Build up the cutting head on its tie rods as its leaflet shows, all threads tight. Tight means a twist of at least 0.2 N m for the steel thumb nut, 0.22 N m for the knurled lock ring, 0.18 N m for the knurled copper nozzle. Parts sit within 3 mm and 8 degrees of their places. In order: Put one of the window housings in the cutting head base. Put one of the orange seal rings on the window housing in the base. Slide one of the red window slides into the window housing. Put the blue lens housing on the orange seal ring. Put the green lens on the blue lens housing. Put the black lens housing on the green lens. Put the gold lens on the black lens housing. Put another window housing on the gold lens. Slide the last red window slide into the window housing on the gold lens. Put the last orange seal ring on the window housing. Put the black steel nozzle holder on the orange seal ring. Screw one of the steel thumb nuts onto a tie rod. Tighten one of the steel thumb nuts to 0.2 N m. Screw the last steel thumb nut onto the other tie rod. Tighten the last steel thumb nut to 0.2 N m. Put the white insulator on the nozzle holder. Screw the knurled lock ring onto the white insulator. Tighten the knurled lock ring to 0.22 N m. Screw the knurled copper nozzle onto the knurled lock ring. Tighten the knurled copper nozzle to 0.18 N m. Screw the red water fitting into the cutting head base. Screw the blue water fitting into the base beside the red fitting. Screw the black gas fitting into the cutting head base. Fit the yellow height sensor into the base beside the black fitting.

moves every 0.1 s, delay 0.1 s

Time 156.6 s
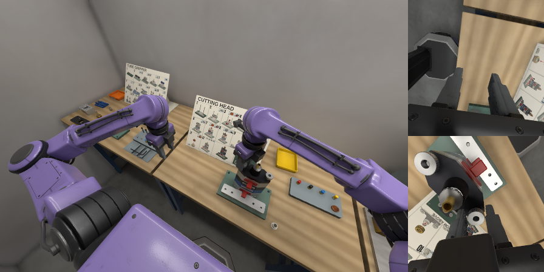C547 R538613318500600500430500429031e599574263 L462614333500600500549500587042e387580302

R500500500500428500500e494528502
R500500500500432500500
R500500500500452500500
R500500500500475500500
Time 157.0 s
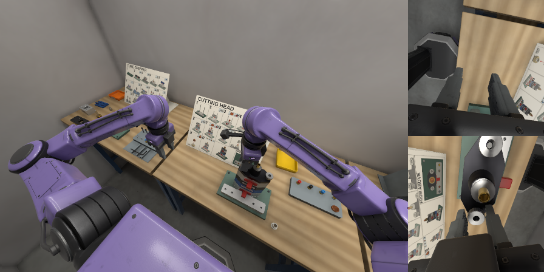C547 R538614318500600500500500400031e597583263 L462614333500600500549500587042e387580302

hold
R500500499500499500481
hold
hold
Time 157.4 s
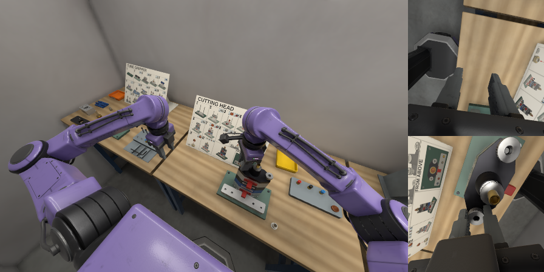C547 R538614317500600500507500400025e597584263 L462614333500600500549500587042e387580302

hold
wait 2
R500500500500524500500e503493499
R500500500500549500500
R500500500500570500500e508474497
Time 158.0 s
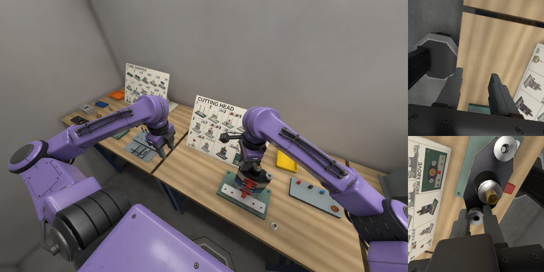C547 R538614318500600500485500401025e598581263 L462614333500600500549500587042e387580302

R500500499500575500500
R500500499499576500500e504470498
R500500499499576500500
R500500499499576500500e502471497
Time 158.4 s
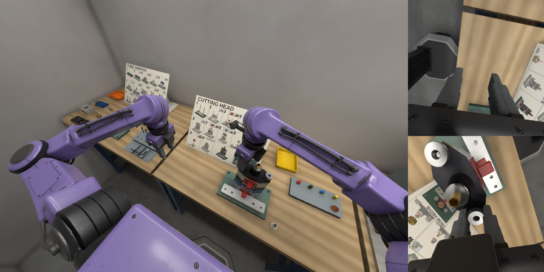C547 R538614318500600500414500449025e600572262 L462614333500600500549500587042e387580302

R500500499500577500500
R500500499500577500500e499469496
R500500499499576500500
R500500499499576500500e495470496
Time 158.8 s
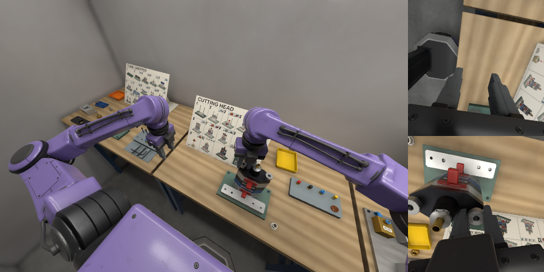C547 R538614318500600500406500535025e600561261 L462614333500600500549500587042e387580302

R500500499499576500500
R500500499500576500500e492470496
R499500499499576500500
R499500499499576500500e489470495
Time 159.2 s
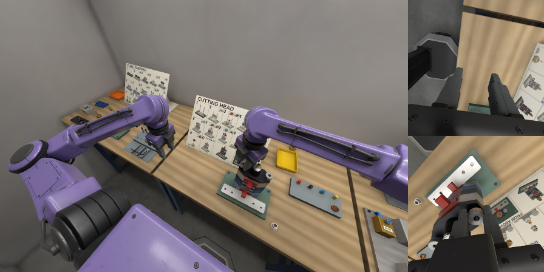C547 R538614318500600500468500595025e598550259 L462614333500600500549500587042e387580302

R499500499499576500500
R500500499500576499500e485471495
R500500500499576499500
R500500500499576499500e481471494
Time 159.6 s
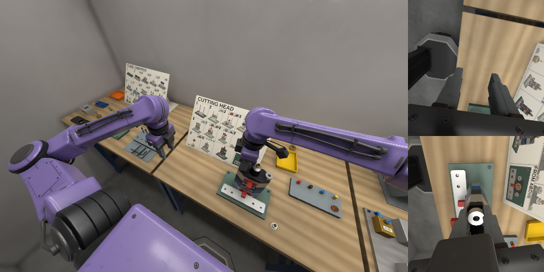C547 R538614318500600500554500584024e593540257 L462614333500600500549500587042e387580302

R500500500500576500500
R500500500500577500500e477472492
R500500500500576500500
R500500500500576500500e472474492
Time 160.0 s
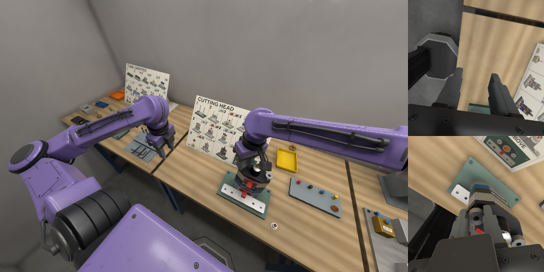C547 R538614318500600500599500511024e585530255 L462614333500600500549500587042e387580302

R500500500500576499500
R500500500500576499500e468477492
R500500500500576500500
R500500500500576500500
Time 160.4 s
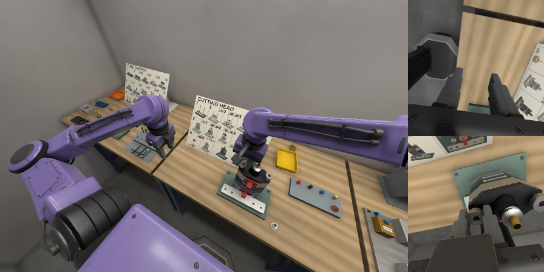C547 R538614318500600500571500430024e575522252 L462614333500600500549500587042e387580302

R500500500500576500500e462484492
R500500500500576499500
R500500500500572499500
R500500500500551499500e473493495
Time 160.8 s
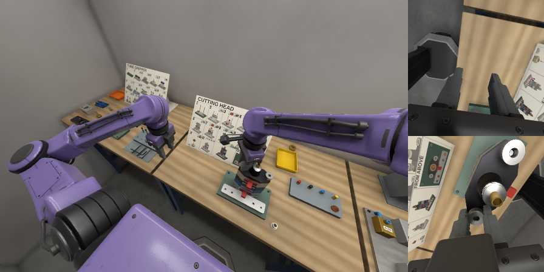C547 R538614318499600500491500400024e562517249 L462614333500600500549500587042e387580302

R500500500500527499500
hold
hold
R500500500500500500500
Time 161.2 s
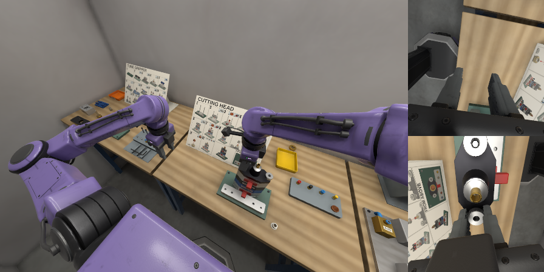C547 R538614318500600500467500405024e558516248 L462614333500600500549500587042e387580302

R500500500500500500510
R500500500500500500507
R501500500500496500500
R501500499500477500500
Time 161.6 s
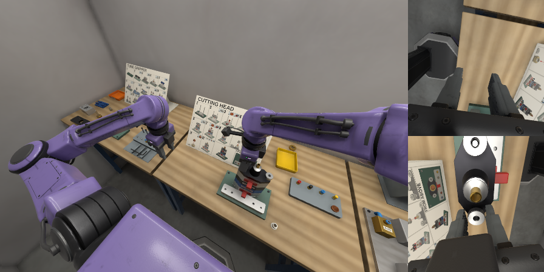C547 R538614318500600500468500405031e558516248 L462614333500600500549500587042e387580302

R500500499500454500500
R500500499500437500500e533509506
R500500500500430500500
R501500500500429500500
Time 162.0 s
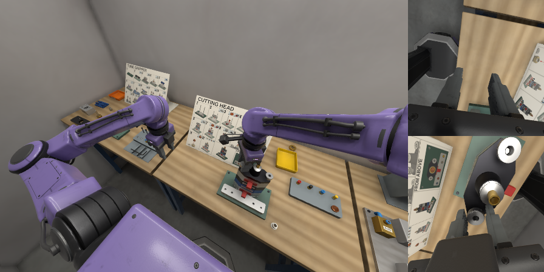C547 R538614317500600500528500404031e567519250 L462614333500600500549500587042e387581302

R501500500500429500500e536518508
R500500500500429500500
R500500500500429500500
R500500500500429500500e531524509
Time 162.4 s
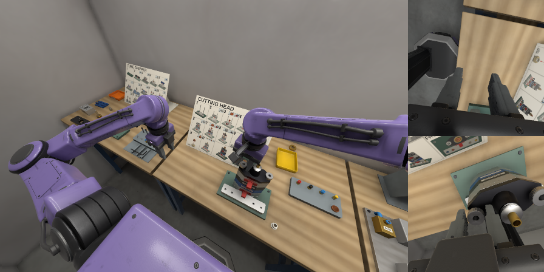C547 R538614317500600500590500457031e579525253 L462614333500600500549500587042e387580302

R500500500500429500500
R500500500500429500500
R500500500500429500500e524528508
R500500500500429500500
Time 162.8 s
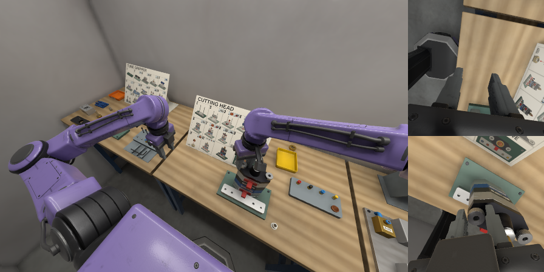C547 R538614317500600500593500538031e588533255 L462614333500600500549500587042e387581302

R500500500500429500500e521530508
R500500500500429500500
R500501500500429500500e516530507
R500501500500429500500
